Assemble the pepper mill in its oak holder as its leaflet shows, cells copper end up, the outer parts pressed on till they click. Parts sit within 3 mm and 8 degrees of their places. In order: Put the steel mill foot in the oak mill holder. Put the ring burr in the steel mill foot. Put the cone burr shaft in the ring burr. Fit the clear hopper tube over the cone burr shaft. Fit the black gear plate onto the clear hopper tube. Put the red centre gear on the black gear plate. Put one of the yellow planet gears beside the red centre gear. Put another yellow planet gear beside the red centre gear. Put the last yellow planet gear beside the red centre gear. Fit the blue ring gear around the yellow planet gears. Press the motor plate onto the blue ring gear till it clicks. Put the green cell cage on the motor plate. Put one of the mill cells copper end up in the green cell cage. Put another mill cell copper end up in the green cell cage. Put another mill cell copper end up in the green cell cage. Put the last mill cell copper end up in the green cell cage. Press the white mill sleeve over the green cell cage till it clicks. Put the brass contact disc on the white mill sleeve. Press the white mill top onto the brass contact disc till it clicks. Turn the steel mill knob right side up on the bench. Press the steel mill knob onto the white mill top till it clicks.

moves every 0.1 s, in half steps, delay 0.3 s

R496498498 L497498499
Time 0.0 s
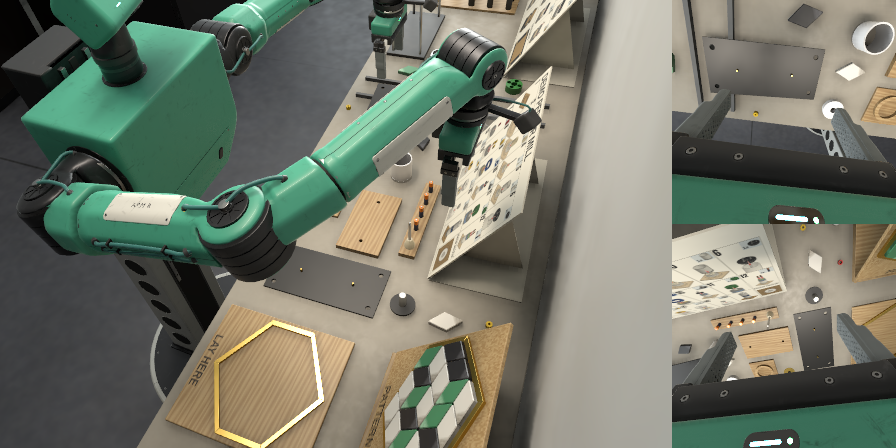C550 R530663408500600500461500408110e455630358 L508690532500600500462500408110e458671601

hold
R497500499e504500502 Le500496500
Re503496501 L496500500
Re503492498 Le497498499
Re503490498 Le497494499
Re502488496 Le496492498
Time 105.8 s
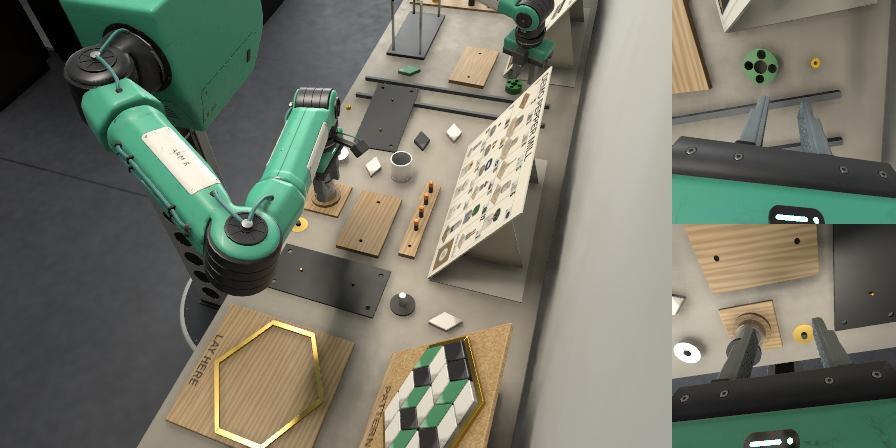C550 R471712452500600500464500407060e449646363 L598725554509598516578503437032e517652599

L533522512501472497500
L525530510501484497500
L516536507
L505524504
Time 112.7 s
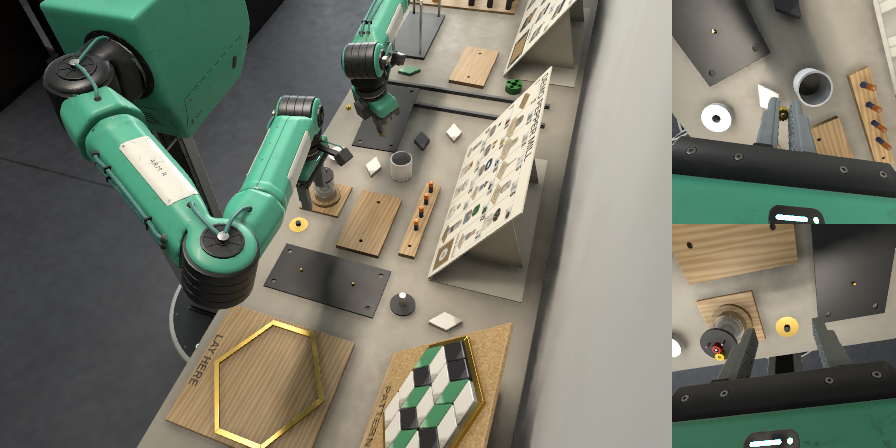C550 R460712445500600499464499407060e440646357 L500713494517598511556500417011e512658580

B469457500
L501500502 B474465499
B482475499
B491487500
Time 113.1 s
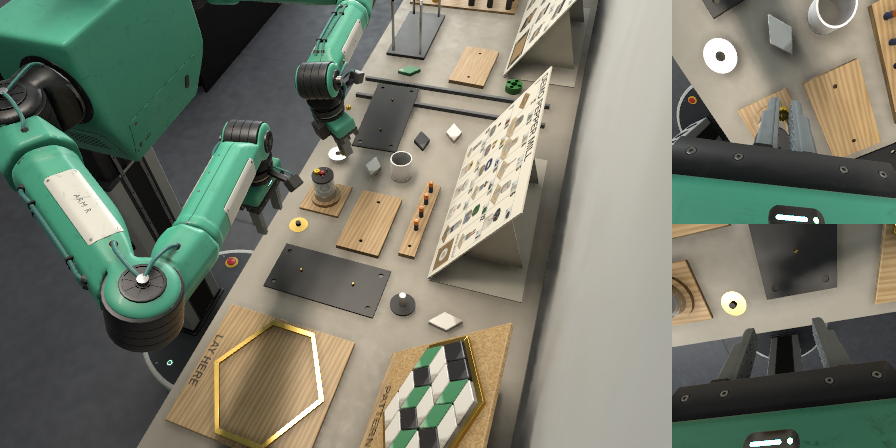C550 R438712431500600500464500407060e419646344 L478712480518598511556500417011e491658566

hold
hold
hold
hold
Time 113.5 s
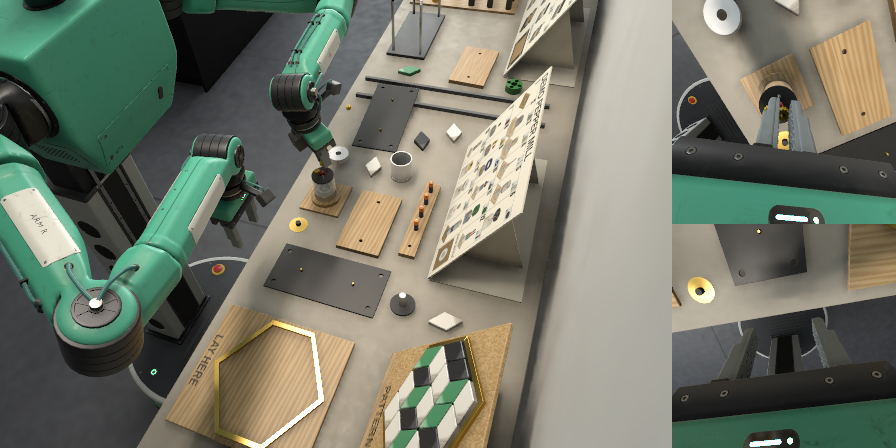C550 R429712425500600500464501407060e407646336 L469712474518598512556500417011e480658559

hold
hold
hold
hold
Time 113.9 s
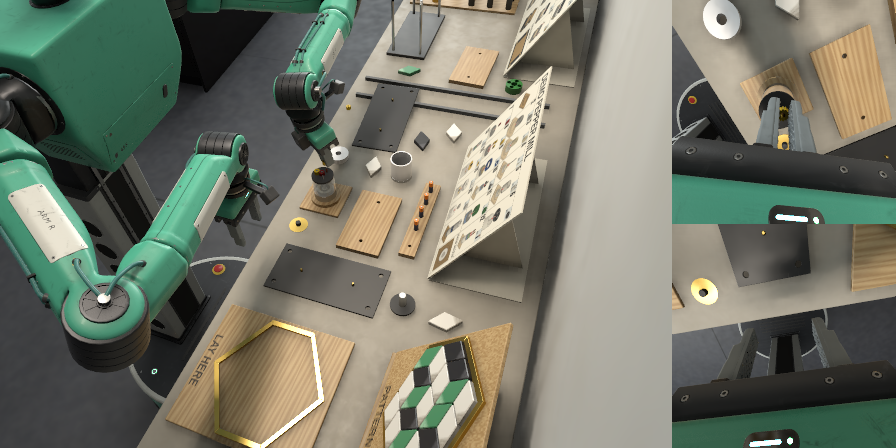C550 R430712426500600500464500407060e407646336 L470713475517598511556500417011e480658559

hold
hold
L497506507500490500500
L497514511500482500500
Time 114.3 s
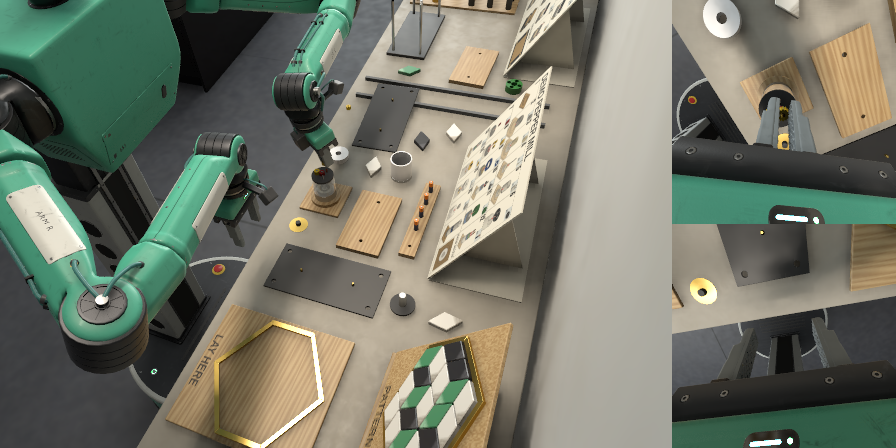C550 R430712426500600500464500407060e407646336 L469713474517598511556500417011e480658559

L497518511500484500500
L497518507
hold
hold
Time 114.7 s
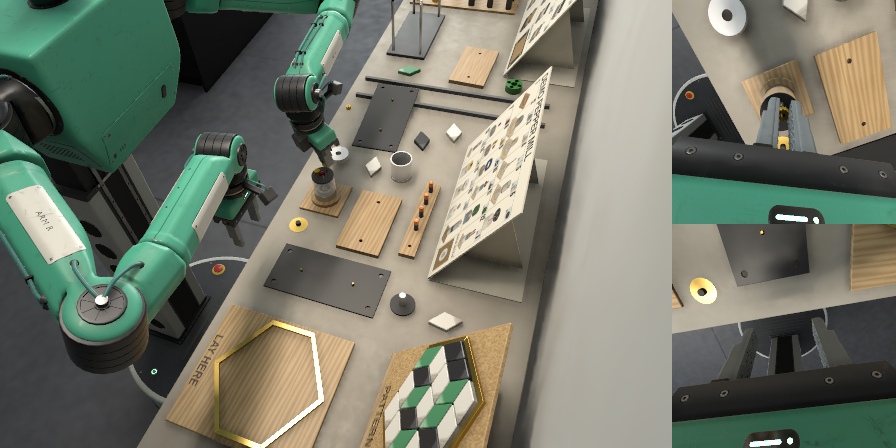C550 R430712425500600500464500407060e407646336 L469714475516598512561500421011e479660560

hold
hold
L500508500
L501514497
L499512498
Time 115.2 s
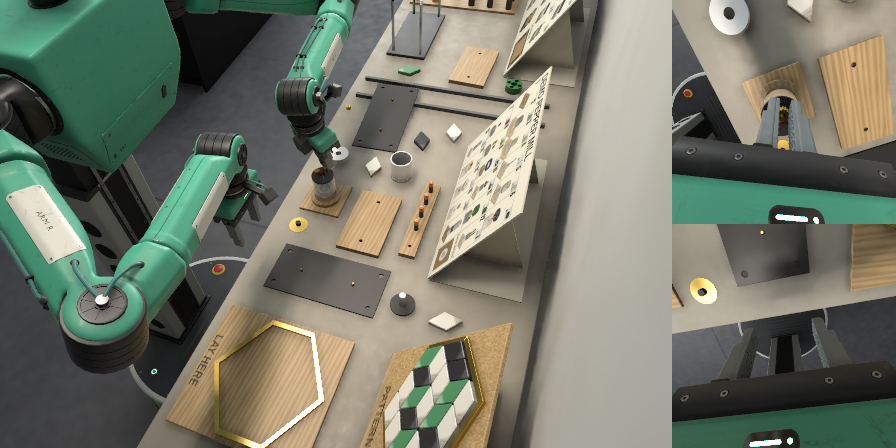C550 R430712426500600500464500407060e407646336 L469717476516598513563500423011e478661560

hold
hold
hold
L499504498
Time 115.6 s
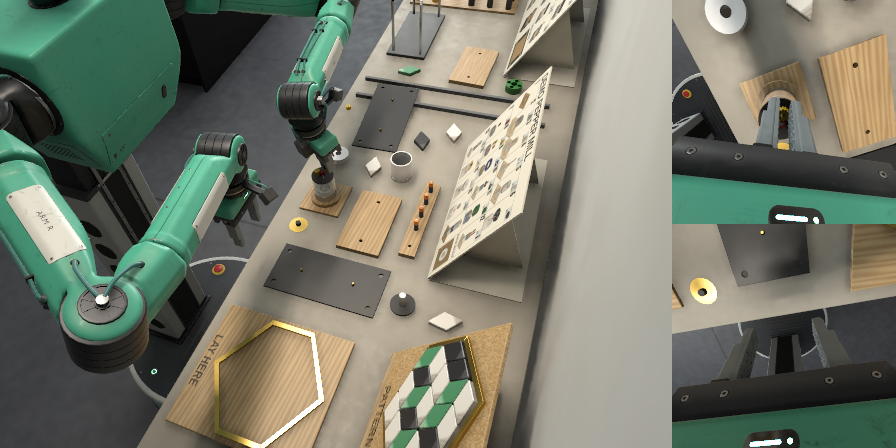C550 R430712426500600500464500407060e407646336 L470719476516598513563500423011e478662560

L499510498
hold
hold
hold
L498498501500500500514
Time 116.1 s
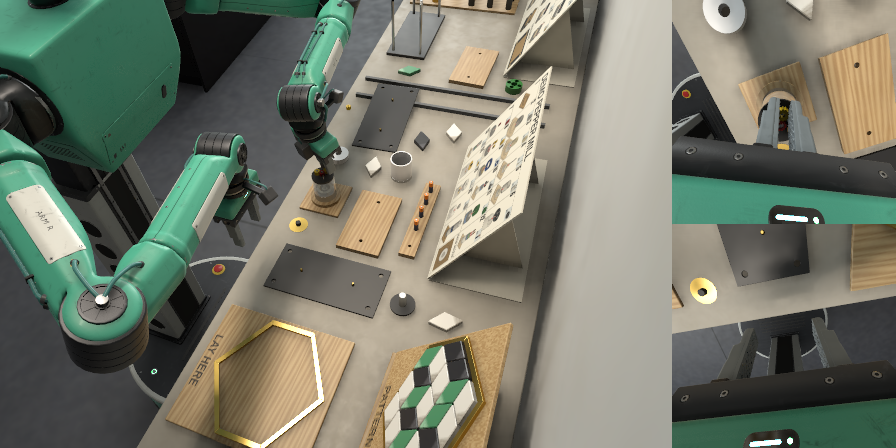C550 R430712426500600500464500407060e407646336 L470720476516598513563500423011e478663560

L498500501500500500506
hold
L497498499
hold
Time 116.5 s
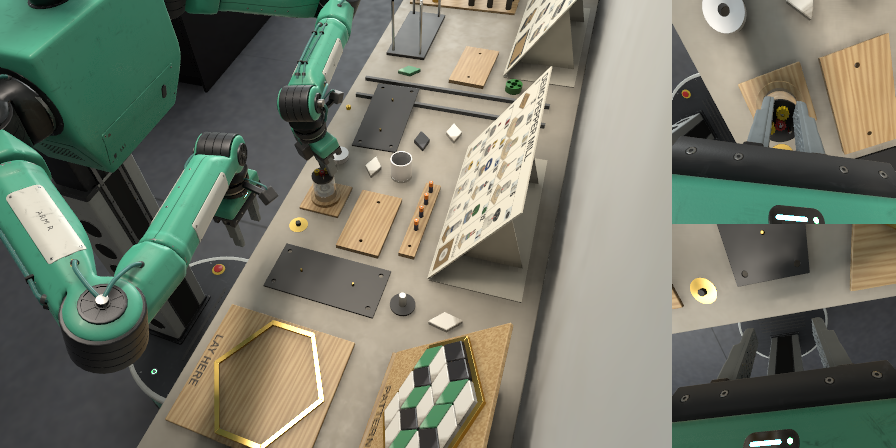C550 R430712426500600500464500407060e407646336 L470720476516598513563500423022e478663560

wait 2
L499478506
L501460513500504500515
L504472540499514503500
L506496570499526506500e475468581
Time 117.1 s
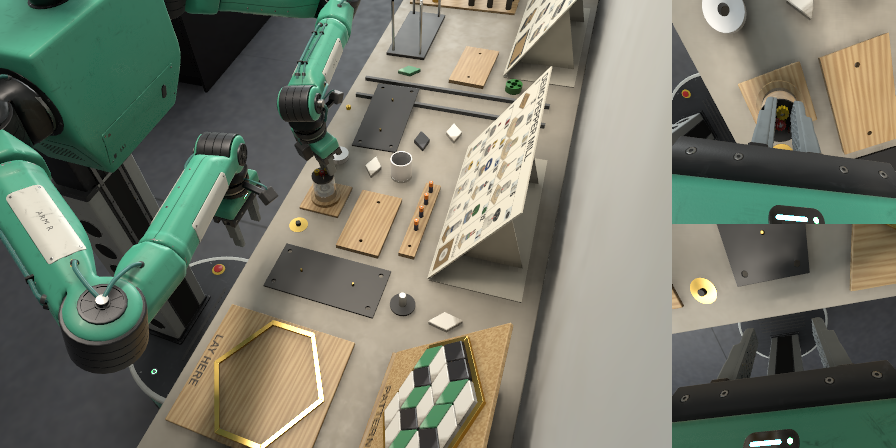C550 R430712426500600500464500407060e407646336 L470720476516598513563500423017e478663560

L509510591500534507500e461464604
L512512599500536507500e450462609
L513514600500538507500e438464609
L512516599498538508500e432460603
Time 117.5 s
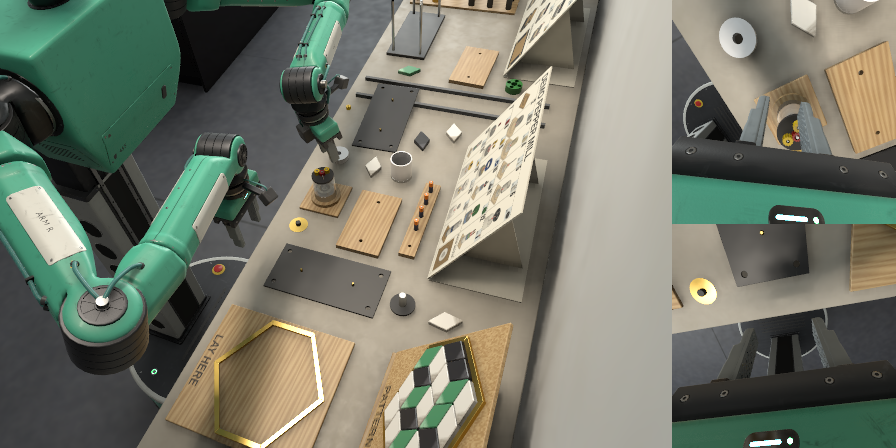C550 R430712425500600500464500407060e407646336 L471716486515598510553501415032e476658570

L509516598498538508500e429458594
L507514599500536507500e426458586
L509512601500536507500e424458575
L511514601500536507500
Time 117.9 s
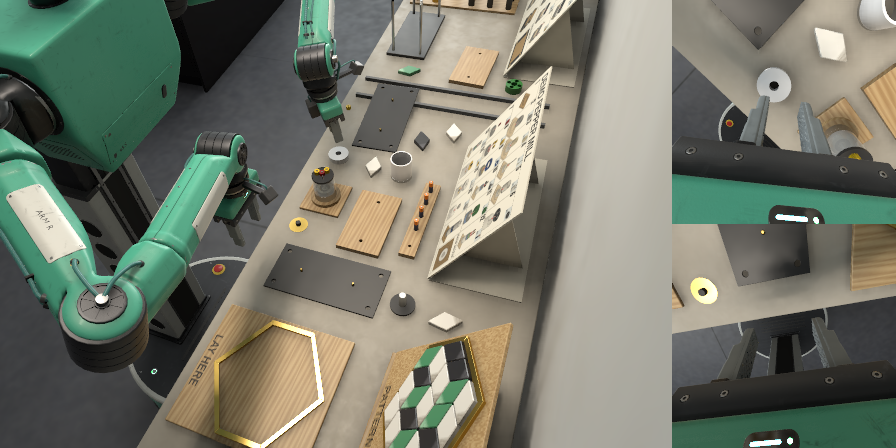C550 R430712426500600500464500407060e407646336 L474719504512599506531502405032e464650592

L511516601500538507500
L511516601500538507500
L513516600500538507500
L511516597500536507500
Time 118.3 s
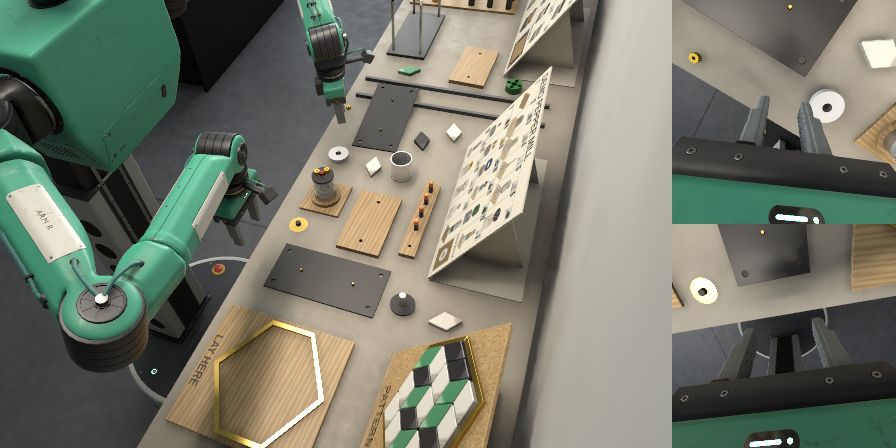C550 R430712426500600500464500407060e407646336 L477723528507600503502502400032e447641609

L509522586499534506500
L506530574499530506500
L504536547500520504500
L500536523
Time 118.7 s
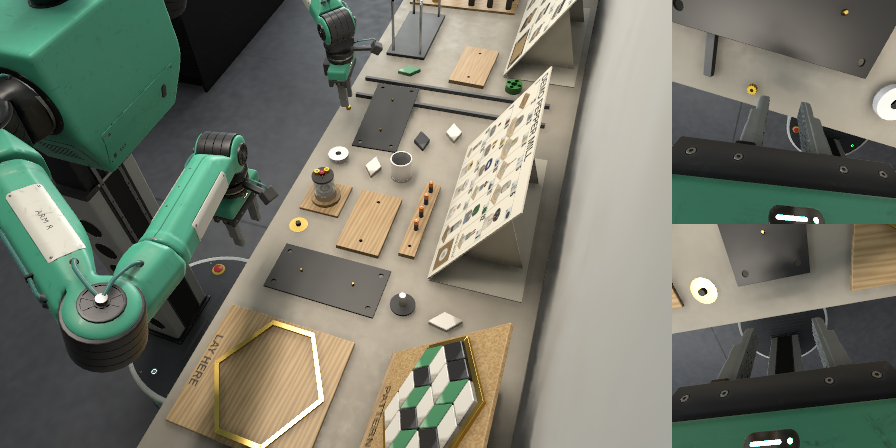C550 R430712426500600500464500407060e407646336 L480727548502600500475501403032e433633618

L498524504
hold
L497498499
hold
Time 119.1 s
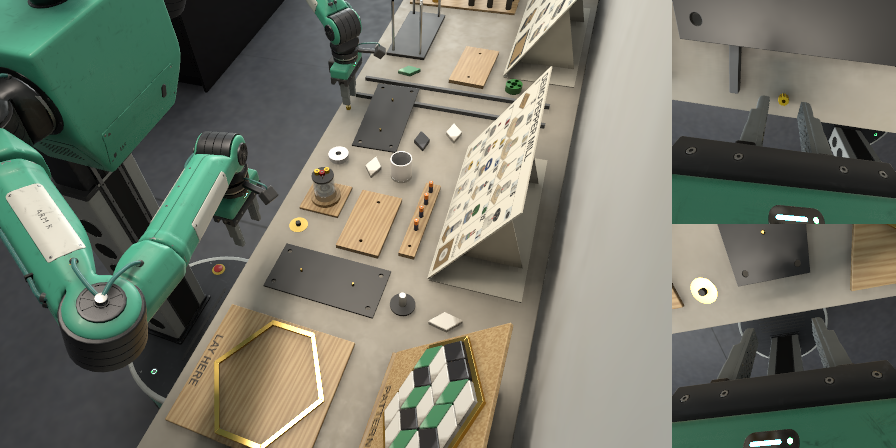C550 R430712426500600500464500407060e407646336 L481735557500600500464500407032e430632620

L497500499
L498512497
L497524495
L497528495
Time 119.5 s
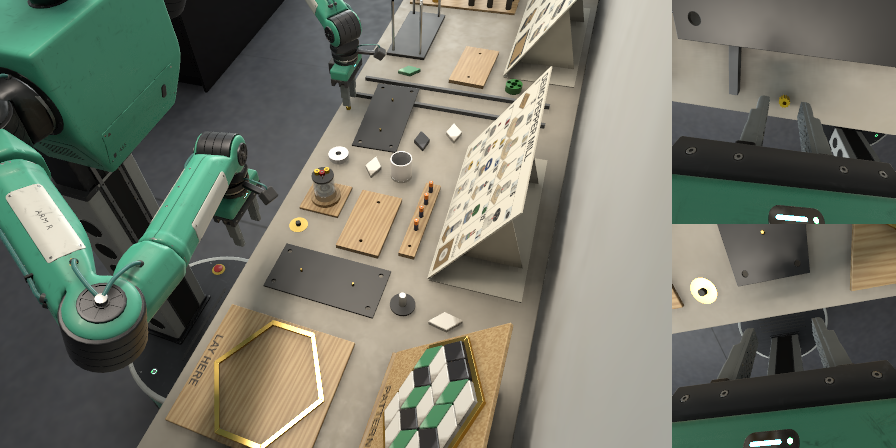C550 R430712426500600500464500407060e407646336 L481735557500600500464500407032e430632620

L498524497
hold
L497502499
hold
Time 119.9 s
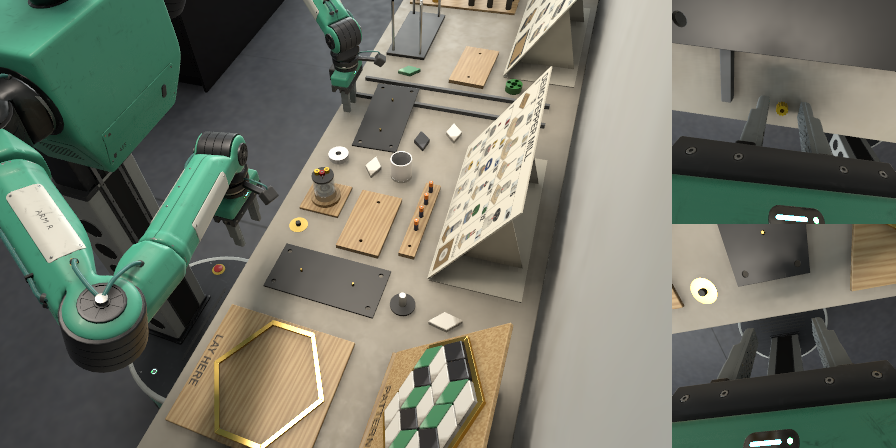C550 R430712426500600500464500407060e407646336 L481740557500600500464500407032e432634619

L497498499499500498468
hold
L497498499500500500500
hold
hold
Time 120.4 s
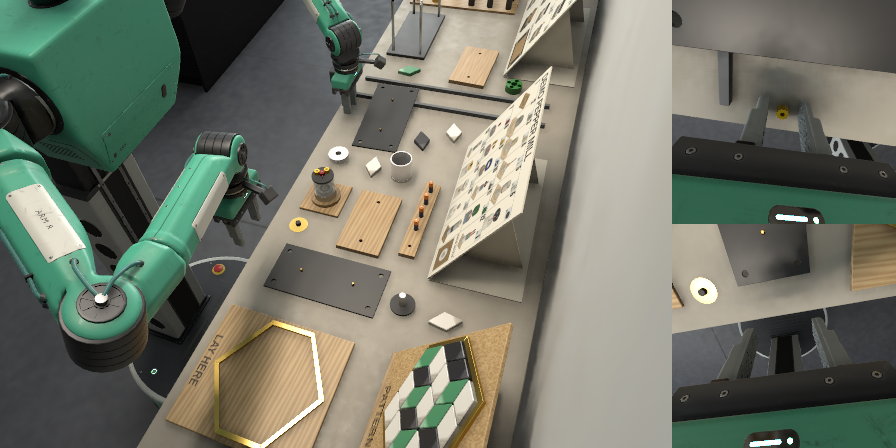C550 R430712426500600500464500407060e407646336 L481741557500600500464500407025e433635618

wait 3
L498496497
hold
hold
L497498499
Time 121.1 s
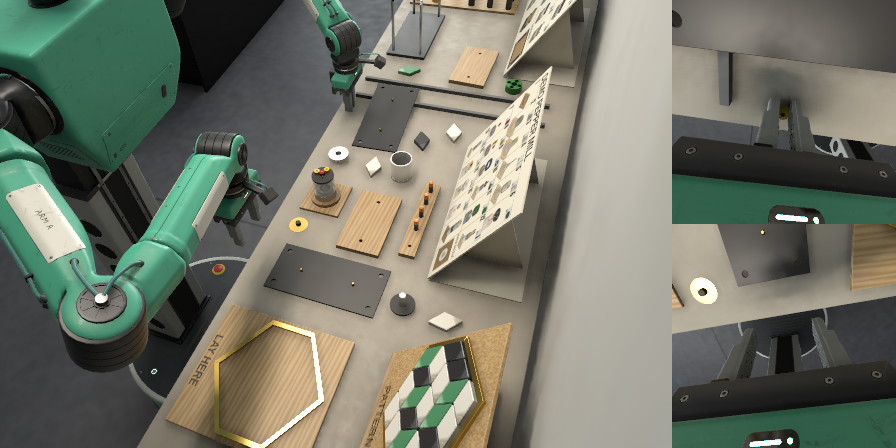C550 R430712426500600500464500407060e407646336 L481741557500600500464500407011e433635618

hold
L497496499
L497478499
L499456494
L495434477500504500500
L491424456500510500500
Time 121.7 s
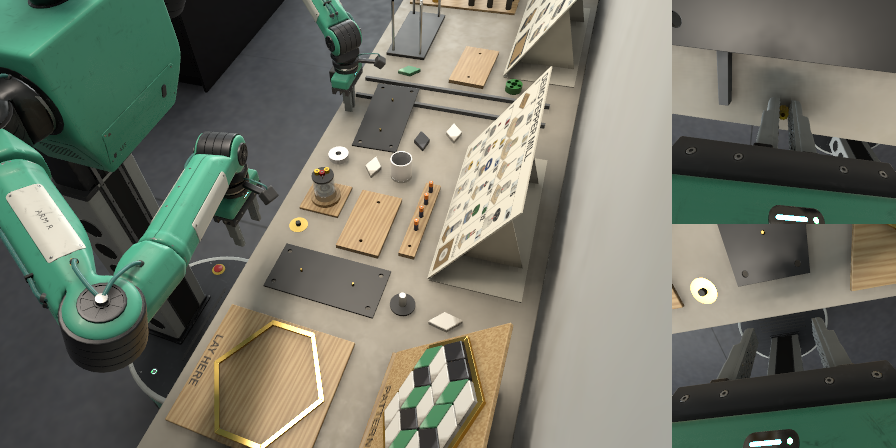C550 R430712426500600500464500407060e407646336 L481741557500600500464500407011e433635618

L490436431500520500500
L486454410500526500500
L483468397500530500500e562528466
L481474394500530500500e571530456
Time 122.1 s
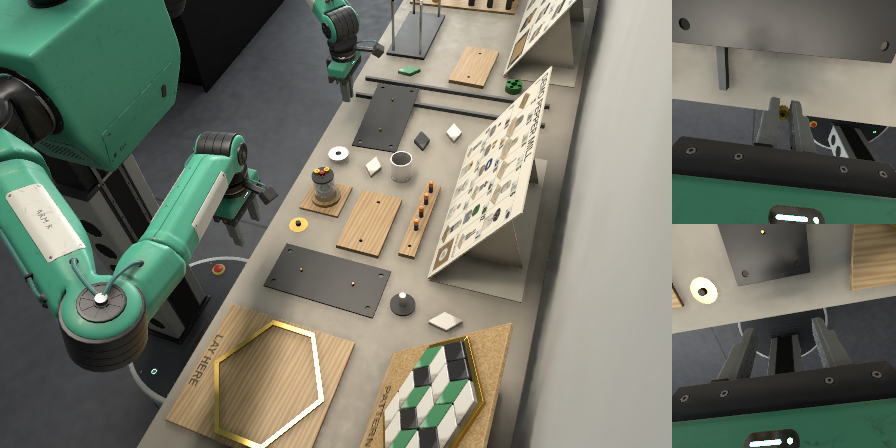C550 R430712426500600500464500407060e407646336 L480728551500600500460500408011e431632619

L481476394500530500500e578528447
L477478394500530500500e576536441
L478476393500530500500e577534435
L479478391500530500500e582532423
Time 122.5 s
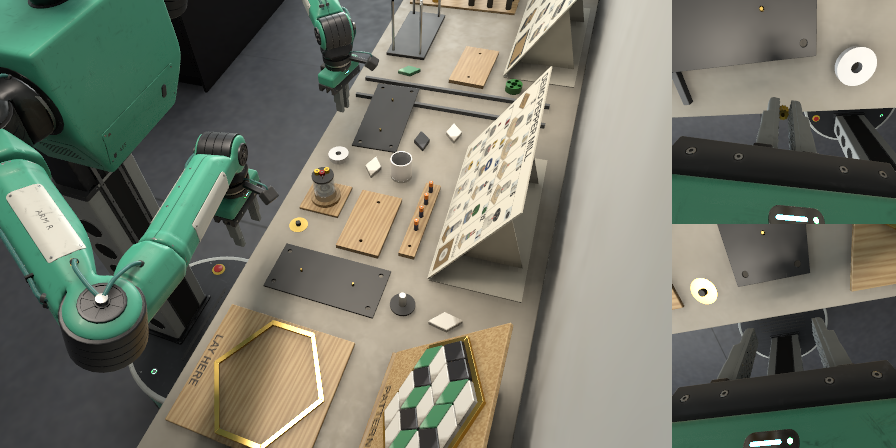C550 R430712426500600500464500407060e407646336 L477721530500600500441500419011e441637613

L482478391500530500500
L483478393498530501500
L484476395498530501500
L485474396500530500500
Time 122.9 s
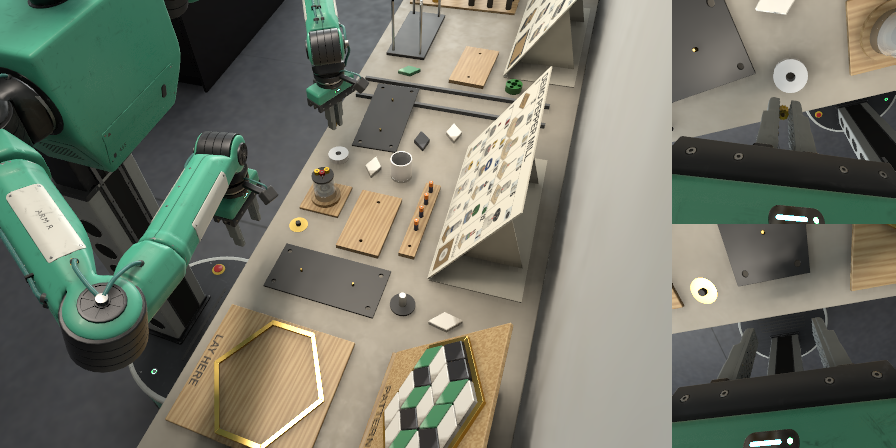C550 R430712426500600500464500407060e407646336 L473717508500600500425500434011e457643600

L483476397499530498500
L483482400499530498500e553508396
L485498415500526500500
L487512433500520500500
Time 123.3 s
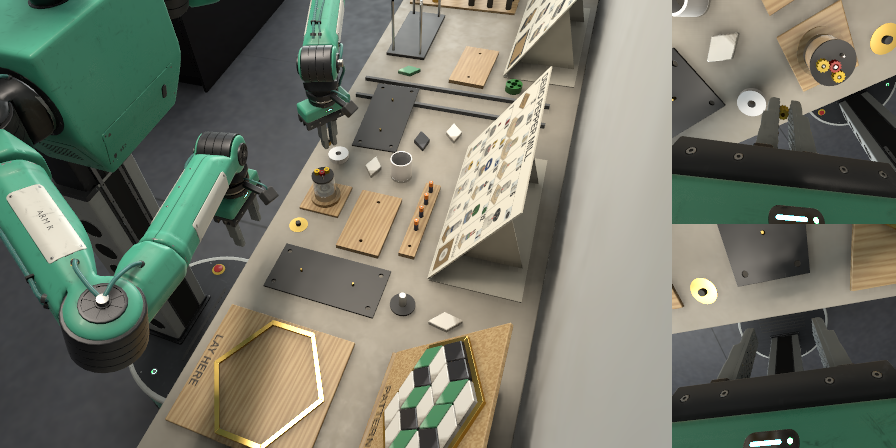C550 R430712426500600500464500407060e407646336 L470712486500600500413500451011e472648581

L492524460
L495524484
L496516498
hold
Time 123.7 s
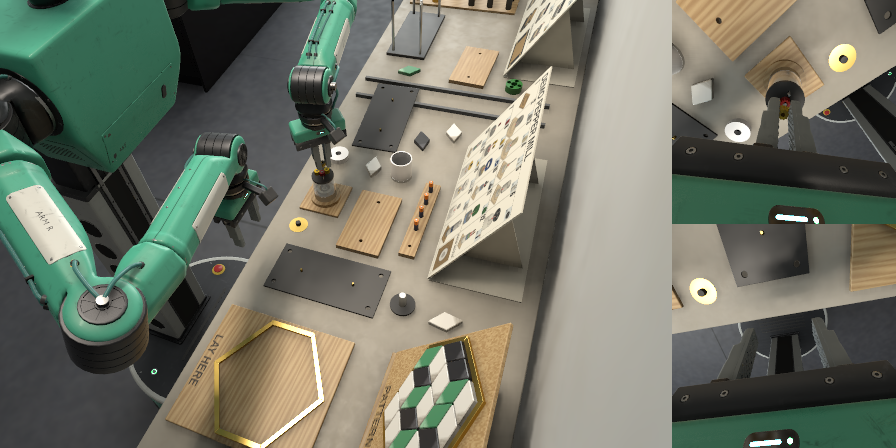C550 R430712425500600500464500407060e407646336 L467713469500600500406500467011e481651562

L498500501500502500500
L497498499
hold
L497498499
